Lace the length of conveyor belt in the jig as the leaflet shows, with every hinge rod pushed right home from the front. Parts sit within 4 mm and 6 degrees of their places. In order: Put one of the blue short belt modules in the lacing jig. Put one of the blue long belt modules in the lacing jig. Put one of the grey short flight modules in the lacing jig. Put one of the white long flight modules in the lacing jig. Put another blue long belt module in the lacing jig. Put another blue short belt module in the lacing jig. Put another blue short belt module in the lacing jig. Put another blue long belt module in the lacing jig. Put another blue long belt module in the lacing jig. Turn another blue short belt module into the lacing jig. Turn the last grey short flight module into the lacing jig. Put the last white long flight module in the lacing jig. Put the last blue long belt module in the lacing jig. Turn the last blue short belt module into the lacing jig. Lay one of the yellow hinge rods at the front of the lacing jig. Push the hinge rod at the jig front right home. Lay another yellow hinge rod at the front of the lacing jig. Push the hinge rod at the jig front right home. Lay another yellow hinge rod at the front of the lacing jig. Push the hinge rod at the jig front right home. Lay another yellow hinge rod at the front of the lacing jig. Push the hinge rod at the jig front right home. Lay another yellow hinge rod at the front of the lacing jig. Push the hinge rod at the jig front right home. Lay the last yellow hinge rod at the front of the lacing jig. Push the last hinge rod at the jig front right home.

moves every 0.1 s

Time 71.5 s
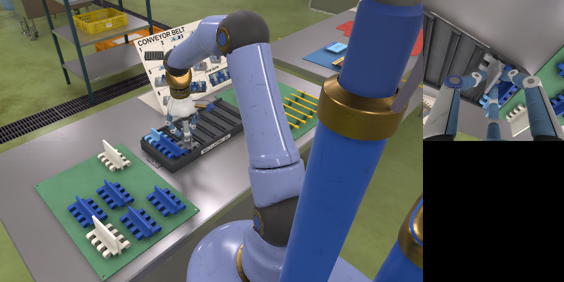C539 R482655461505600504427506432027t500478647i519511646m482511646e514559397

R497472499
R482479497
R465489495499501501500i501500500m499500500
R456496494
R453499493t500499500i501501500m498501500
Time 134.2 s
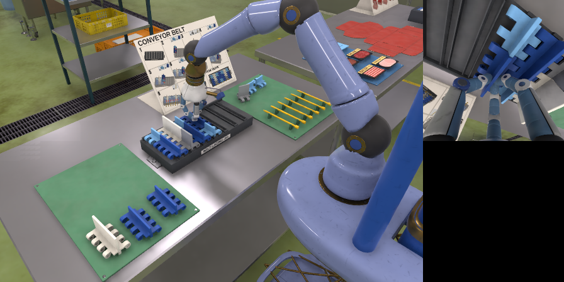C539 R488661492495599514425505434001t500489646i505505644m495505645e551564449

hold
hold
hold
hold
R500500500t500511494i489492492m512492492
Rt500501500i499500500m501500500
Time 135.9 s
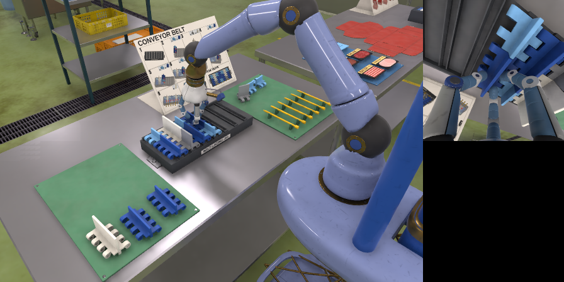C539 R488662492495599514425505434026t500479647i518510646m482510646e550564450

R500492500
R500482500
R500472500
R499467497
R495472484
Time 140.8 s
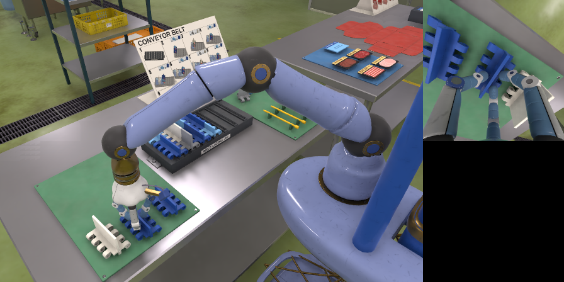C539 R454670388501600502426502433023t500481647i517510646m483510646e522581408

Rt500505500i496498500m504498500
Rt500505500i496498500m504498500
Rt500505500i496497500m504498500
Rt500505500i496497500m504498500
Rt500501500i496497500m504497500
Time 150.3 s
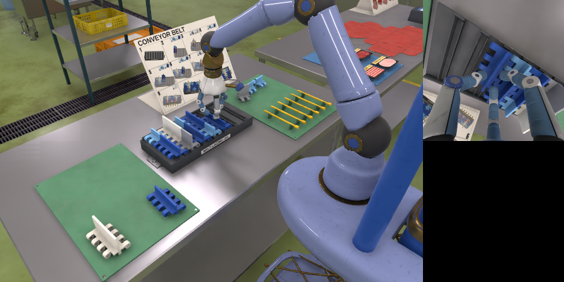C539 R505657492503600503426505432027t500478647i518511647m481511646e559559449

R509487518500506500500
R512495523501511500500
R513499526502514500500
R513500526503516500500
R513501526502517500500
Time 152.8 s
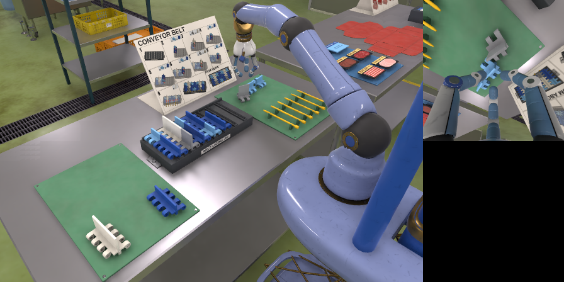C539 R537653555514599510428503569029t500477647i519511647m480511647e560589478

R510510522502508500500
R508518515
R504522508
R502518504
R500513502
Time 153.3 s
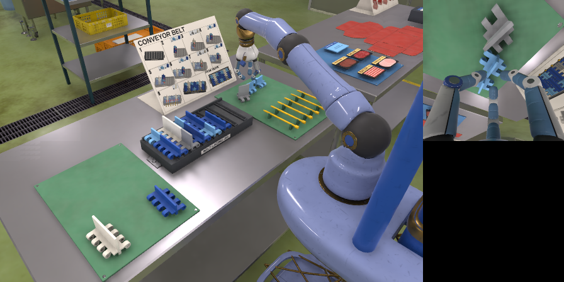C539 R540662562514598510433502574029t500477647i519511647m480511647e561602484

R500506500
hold
hold
R500500500
hold
hold
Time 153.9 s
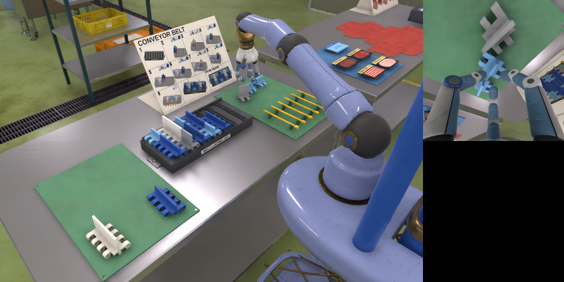C539 R540663562514598511433502574029t500477647i519511647m480511647e561602484

R502504499500501500500i501500500
R503508499
R502511500
R501512500
R500510500
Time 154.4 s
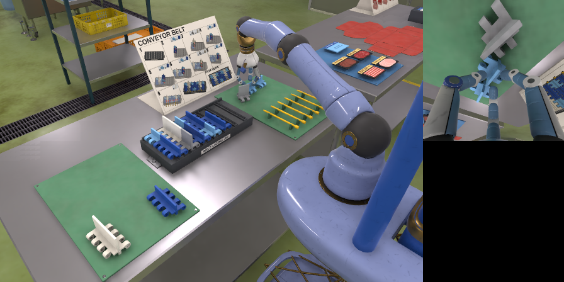C539 R541668562514598510433502575030t500477647i520511647m480511647e561602484

R500508500
hold
R500501500
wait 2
Rt500506500i495497500m505497500
hold
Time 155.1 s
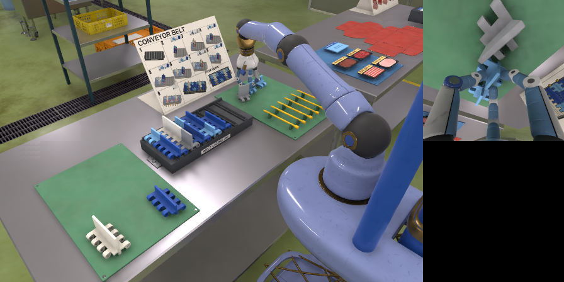C539 R541670562514598510433502575028t500478647i519511647m481511647e560602484

Rt500506500i495497500m506497500
Rt500506500i495497500m506497500
Rt500506500i495497500m506497500
Rt500506500i495497500m506497500
Rt500501499i495497499m506496499
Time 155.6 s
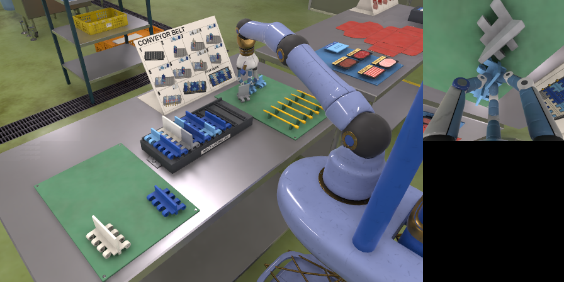C539 R541670562514598511433502575010t500487648i512507647m489507648e560602484

Rt500500499i494496499m501499499
Ri494496499
Rt500502499i499499499m502498499
Rt500511495i491494493m513491493
Rt500519490i481488485m522486485
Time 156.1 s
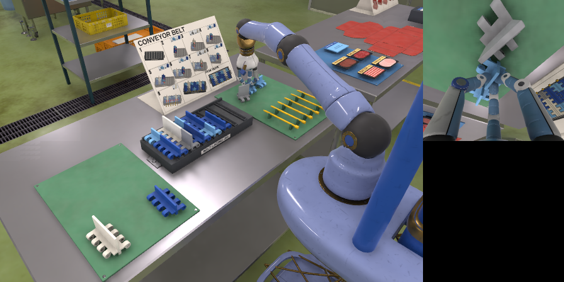C539 R541670562514598511433502575006t500486647i508505647m492506647e560602484

Rt500524486i475485480m526484479
R500496500i477485481m524484480
R500490500
R500484500i476485480
R500479500
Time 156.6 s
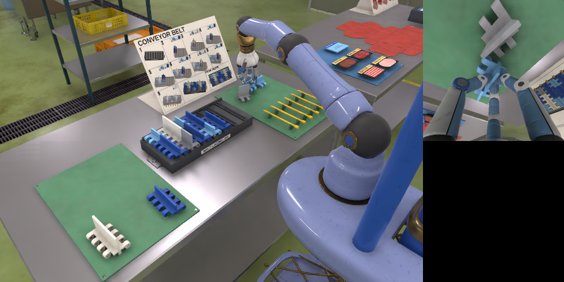C539 R541666562514598511433502575001t500488646i506504645m495505646e561601484

R500476500
R501475500
R499475498
R496477494
R491483489499497499500m523483480
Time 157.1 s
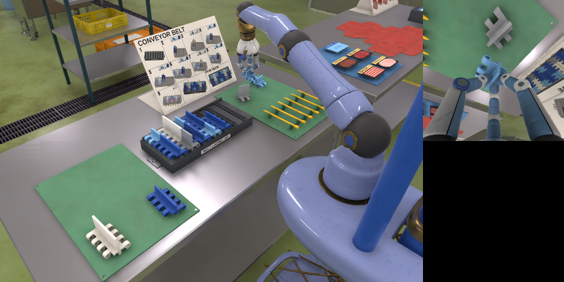C539 R540653561514598511433502575001t500488646i506504645m495505646e561598483

R487493484500491499500
R484498481500487500500
R484498479500484500500
R484499480500483500500
R484500479499483499500
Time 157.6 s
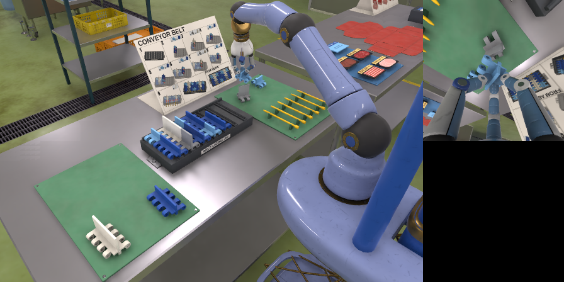C539 R533651552512598514417502556001t500488646i506504645m495504646e559583474

R484499479499483499500m525484479
R483499480500483500500
R484499480500483500500
R484499481500483499500
R484499481499483500500
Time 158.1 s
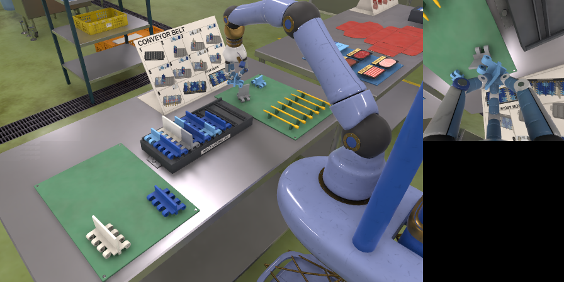C539 R525651542508598518404504526001t500488646i506504645m495505646e558574466

R485499481499483500500
R485500481500483500500
R484500480500483500500
R484500480499483499500
R484499481499483499500
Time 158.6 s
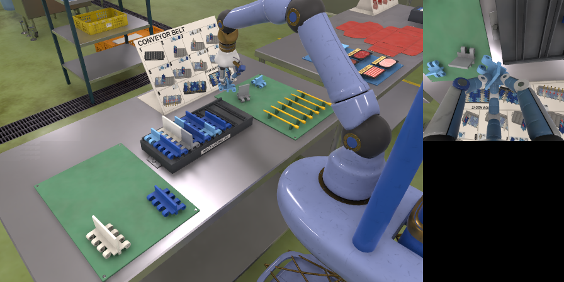C539 R517651533503598519400504494001t500488646i506504645m495505646e558568461

R484499481500483500500
R484499481500483500500
R484500480500483500500
R483500480500483500500
R484500480499483500500
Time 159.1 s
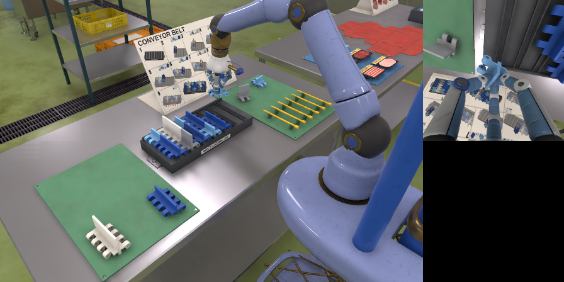C539 R509651524497598519407505462001t500488646i506504645m495505646e559565457

R484500480499483499500
R484500481500483499500
R484500481500483500500
R484500480500486500500
R484500480500492500500
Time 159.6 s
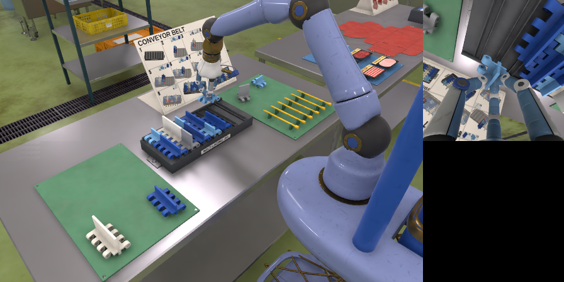C539 R499651515493598517423506436001t500488646i506504645m495505646e558563455

R484500481
R485502481
R488506485
R492510490
R496511495
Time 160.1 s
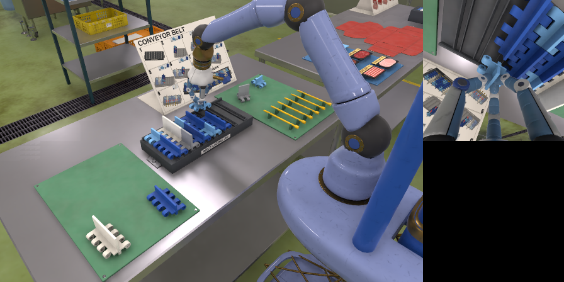C539 R492654506493598517425506434001t500488646i506504645m495505646e554564452

R498509498
R500505500
hold
hold
hold
hold
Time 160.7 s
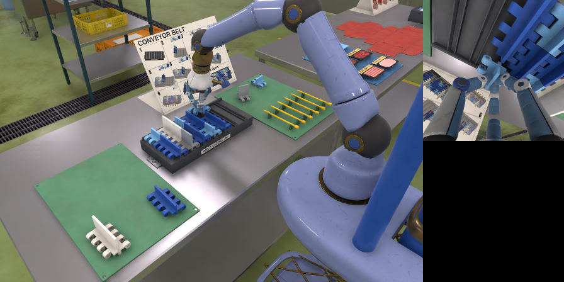C539 R492657506492598517425506434001t500488646i506504645m495505646e553564453

R501500498500500501500
R503501497501501501500
R504500497501501501500
R503500497501501501500
R503501498
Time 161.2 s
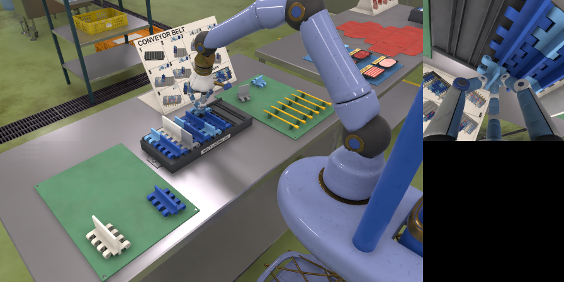C539 R493657504491598519424505435001t500488646i506504645m495505646e555563451

R502500499500500501500
R501500500
R500501500
R500502499
R500503499
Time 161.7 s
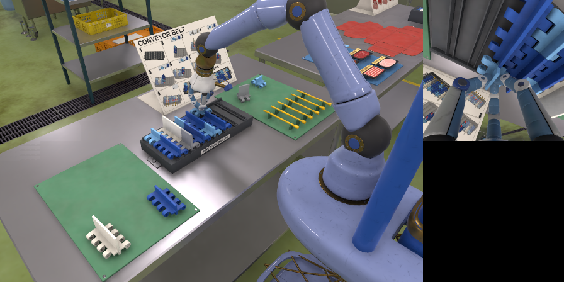C539 R493658504490598519424505435001t500488646i506504645m495505646e555562451

R500503500
R500504500
R500504500
R500504500
R500504500
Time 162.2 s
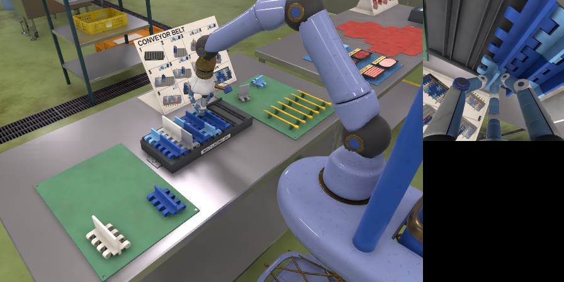C539 R493660504490598519424505435001t500488646i506504645m495505646e554563452

R500504500
R500503500
R500503500
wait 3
Rt500511494i487492491m513491491
Rt500499500i499500500m501500500
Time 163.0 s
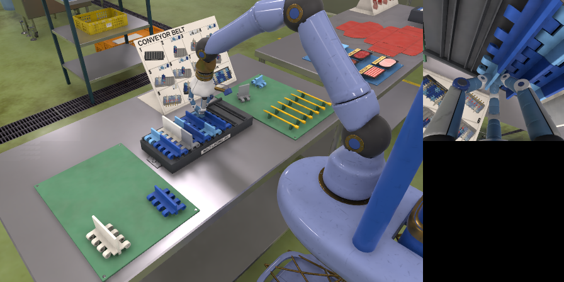C539 R493662504490598519424505435002t500488647i506505645m495505646e554564452

Ri501500500m499500500
Rt500499500i501501500m499501500
Rt500499499i501501499m499500499
Rt500498499i502501499m498501499
Rt500492500i508504500m490504500
Ri509504501m488505500
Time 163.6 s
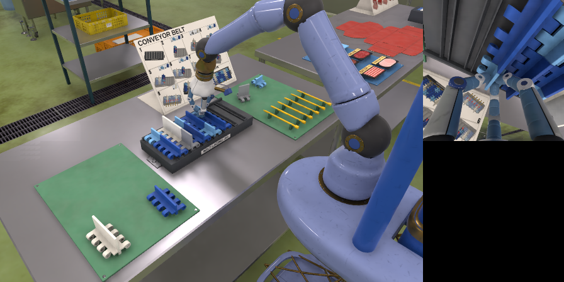C539 R493662504490598519424505435011t500483646i510507645m491507646e554564452

Rt500496500m491503501
R500500500
Rt500501500
hold
Ri501500500
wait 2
R500492500
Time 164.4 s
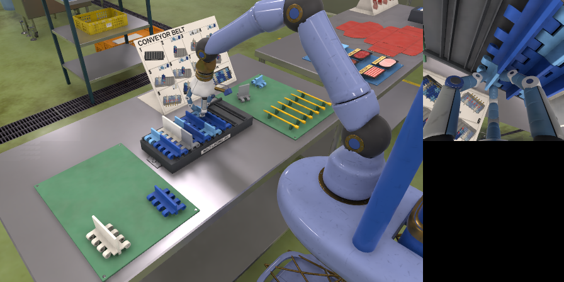C539 R493662504490598519424505435025t500479647i518510646m482510647e554564452

R501484500
R502482501
R502483502500501500500
R505486506500505500500
R510491510499510500500
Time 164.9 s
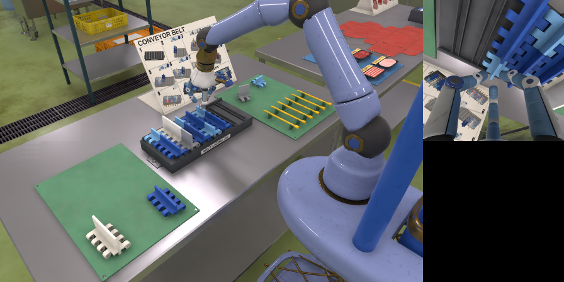C539 R495653505490598519422504438025t500479647i518510646m482510647e557561450

R512496513498514500500
R513498514498516501500
R513500514498517501500
R513500515498518500500t500499500i501500500
R512500515498517500500
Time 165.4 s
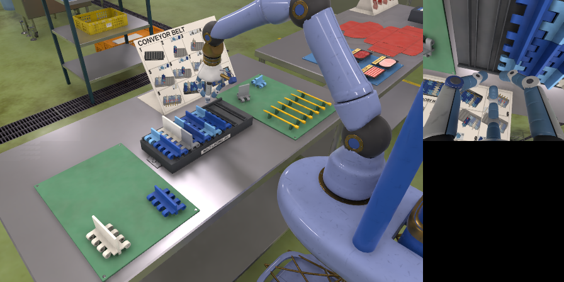C539 R502653511495598517407502464025t500479647i518510646m482510647e557562452

R512500514498517501500m499501500
R513499514498517501500
R513499514498517500500i501501500
R513500514498517500500
R511501513498517501500t500499500m499500500
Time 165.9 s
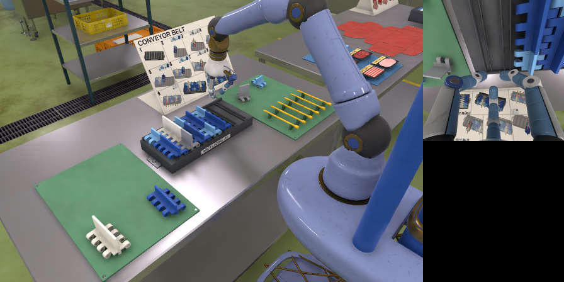C539 R509652517499599514400500495028t500478647i519511646m481511647e557564455

R512501514498517501500
R513500514498517501500t500499500
R514500514498517500500
R513499514498517500500
R512500514498517501500
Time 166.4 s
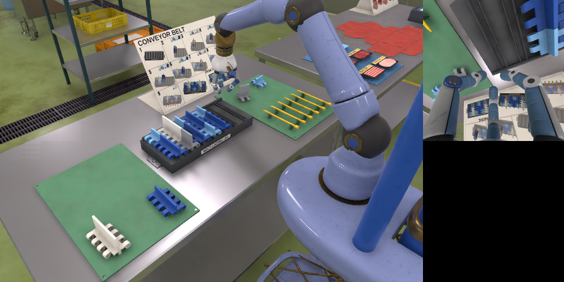C539 R515653523502599510404499528029t500477647i519511646m480511647e557567459

R513500514498517501500t500499500i501501500m499501500
R513500514498517501500
R512500514498517500500t500499500
R512500514498517500500i501500500
R513499515499517501500
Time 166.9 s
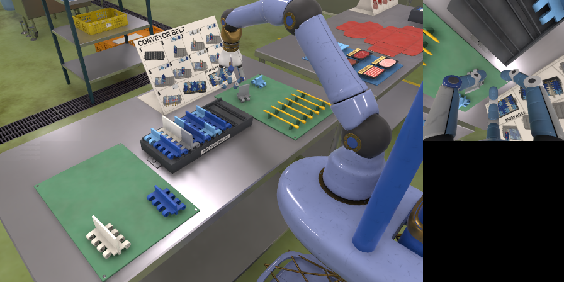C539 R521653530503600505418500557031t500476647i520512646m480512647e557571463

R513500514499517501500
R513500514498517501500
R513500514498517501500
R513500514498516500500
R513500514498517500500
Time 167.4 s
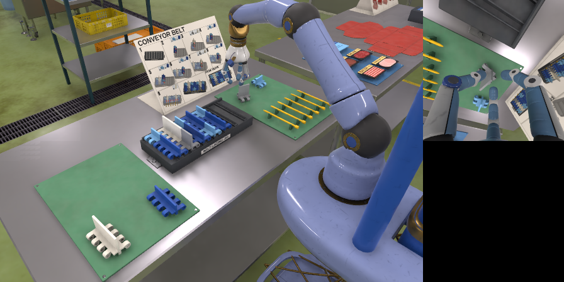C539 R526652537503600501440501580032t500476647i521512646m479512647e558576469

R513500515498516501500
R513501514499512501500
R512501514499509500500
R510505512
R509510510500501500500
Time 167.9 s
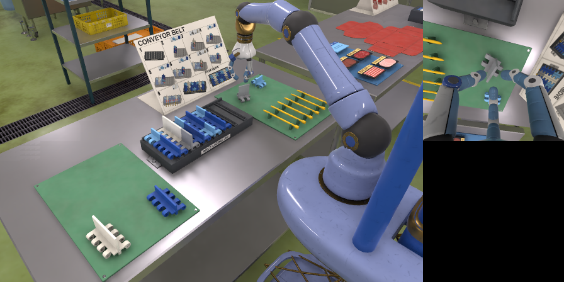C539 R532653544502600497458504591032t500476647i521512646m479512647e560583475

R506511505
R502511501
hold
hold
R500499500
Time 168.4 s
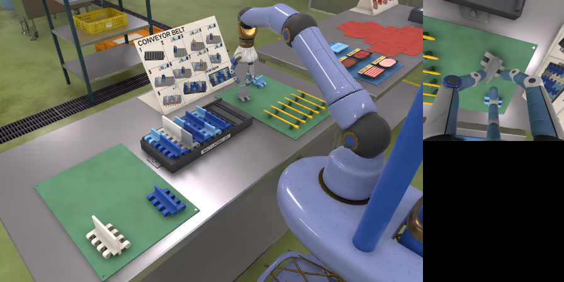C539 R533657545502600497458503591032t500476647i521512646m479512647e561584476

R500500500
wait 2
R499504500
R499510500
R499514500501500501500
R500516500
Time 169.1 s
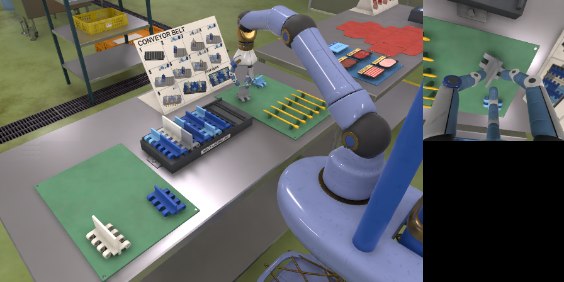C539 R533661545502600498458503591032t500476647i521512646m479512647e561585476

R500516500
R500514500
R500511500
R500508500
R500504500
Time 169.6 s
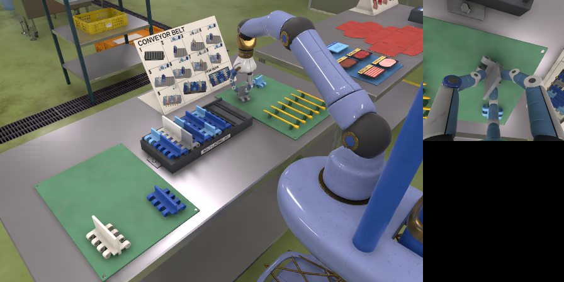C539 R533669545501600498458502591032t500476647i521512646m479512647e560587477

R500501500
hold
hold
Rt500505500i496498500m504497500
hold
Rt500505500i496498500m504497500
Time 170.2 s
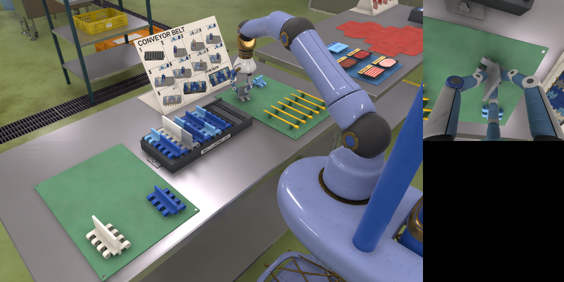C539 R533669545501600498458502591024t500480647i518510646m483510647e560587477

Rt500505500i496498500m505498500
Rt500505500i496498500m505498500
Rt500505500i496498500m505498500
Rt500505500i496497500m505497500
Rt500505500i496497500m505497500
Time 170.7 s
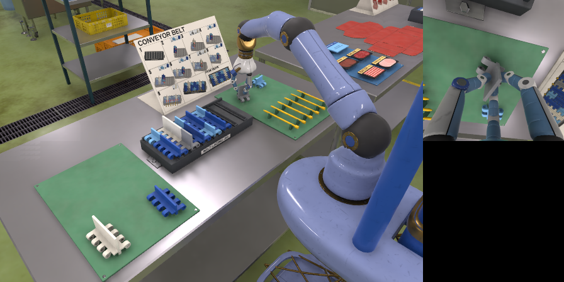C539 R533669545501600498458502591011t500487647i513507647m489507647e560587477

Rt500500499i496497500m501499500
Rt500500499i495497499
Ri494497499
Rt500505498i495497497m506496497
Rt500514493i487491491m517490489
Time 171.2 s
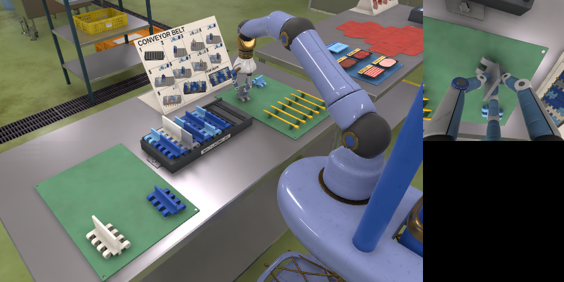C539 R533669545501600498458502591005t500487647i507505646m492506646e560587477

Rt500521488i479486483m525485481
Rt500523486i478485481m523485481
R500497500m521485483
R500491500i479485482
R500486500m520484483
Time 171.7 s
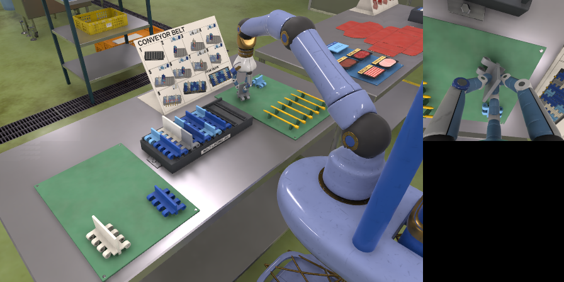C539 R533666545501600498458502591001t500489646i506505645m495505645e560587477

R500484500
R500484500
R500484500
R500484499i480484483m519484484
R500484499
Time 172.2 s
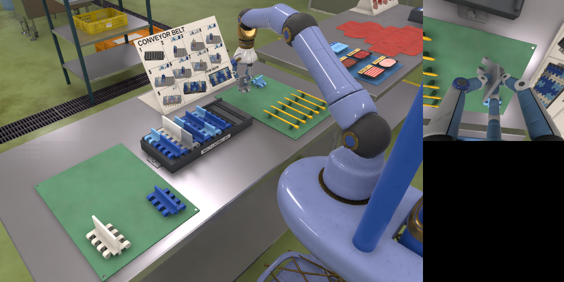C539 R533658545501600499458502591001t500489646i506505645m495505645e561584476

R500484498499497500500
R499485496499492500500
R498487493500488500500
R497489490500485499500i481483483m518483484
R496492487500483499500
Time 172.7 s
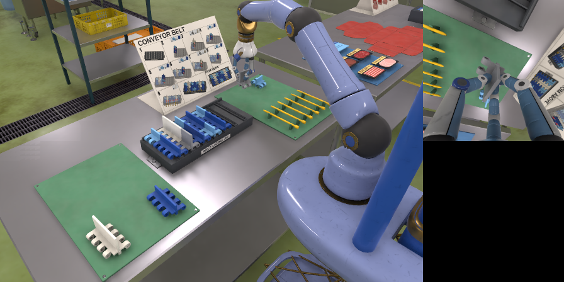C539 R533651542502600498441503581001t500489646i506505645m495505645e562580473

R496495486500483500500
R496497485499483500500
R495499485499483499500
R495500485500483499500
R496500485500483500500
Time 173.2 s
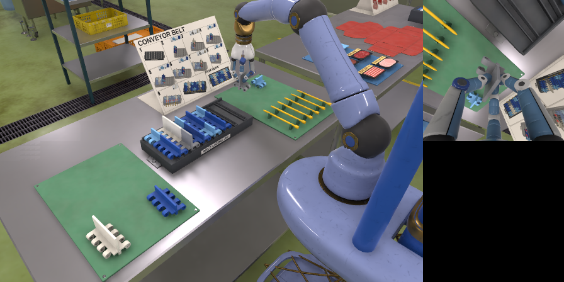C539 R532650535503600499418503557001t500489646i506504645m495505645e563573468

R496500485499483500500t500522486i482483483m517482485
R496499485500483499500
R495499484500483499500
R496499485500483500500
R496500485499483500500
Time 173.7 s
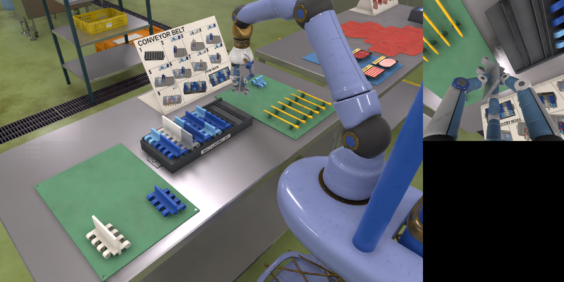C539 R530650528504600501404503528001t500488646i506504645m495504645e564567463

R495499485499483499500
R495499485500483499500t500523485i482482484m516482485
R496500484500484500500
R496500484499484500500
R495499485499483500500
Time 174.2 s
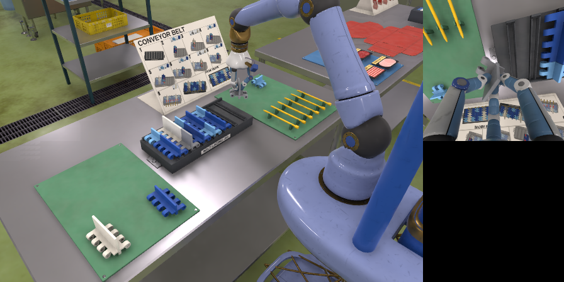C539 R528650521504600501400504496001t500488646i506504645m495504645e565563459

R496499485500483499500i483483484m515482486
R496499485500483499500
R496499485499483500500
R495500485499483500500
R496500485500483500500i484482485
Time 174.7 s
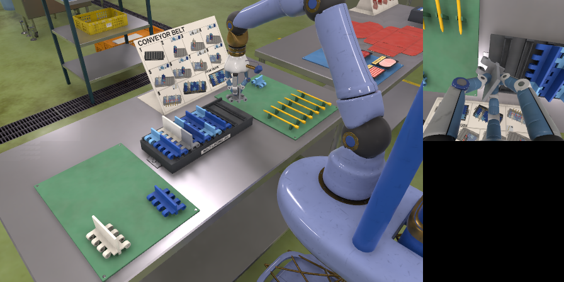C539 R526650515504600503407505464001t500488646i506504645m495504645e567559456

R495499485500483499500
R496499486500484499500m514482487
R496500485499484500500
R496500485499484500500
R496499485500486500500
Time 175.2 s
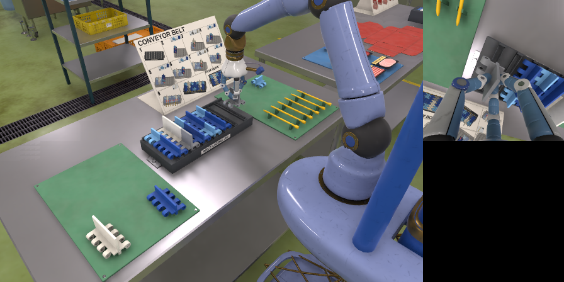C539 R523650508504600504422506437001t500488646i506504645m495504645e568556452

R496499485500491500500
R496499485
R495499485500499500500t500524484i485482485m513482487
R496500485
R496502485
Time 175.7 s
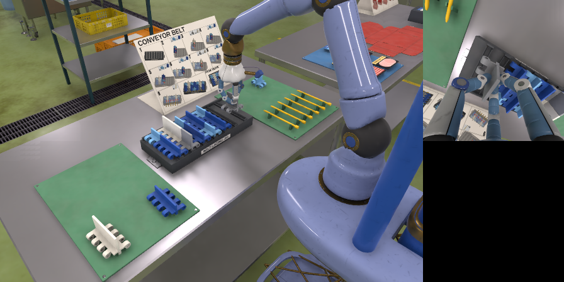C539 R521650500504600504426506433001t500488646i506504645m495504645e569554448

R496504486
R497506489t500525484i486482486m512482488
R498510492
R498511496
R499509498
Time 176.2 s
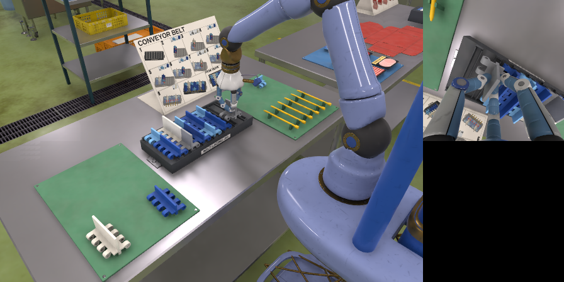C539 R519655495504600504426506433001t500488646i506504645m495504645e568554447

R500505500
hold
Ri487482486m511482488
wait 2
R500500500500501501500
R501501499500502502500
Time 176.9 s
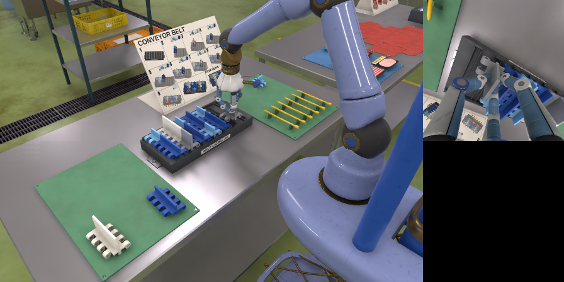C539 R519656495503600504426505433001t500488646i506504645m495504645e567554448

R501502499500502503500
Rt500525483i487481487m510482489
R500501500
R500502500
R500503500
